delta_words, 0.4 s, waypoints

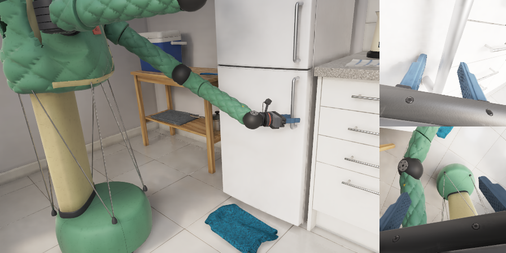R -37 -81 1439, 0 100 0, -3 0 -100, 110. L 466 457 1300, 99 9 15, 15 0 -99, 51. Camera 1128, -3 33 94, 100 8 0

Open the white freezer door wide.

R right 0 tipaway 0 L near 1 tipaway 0 close 51
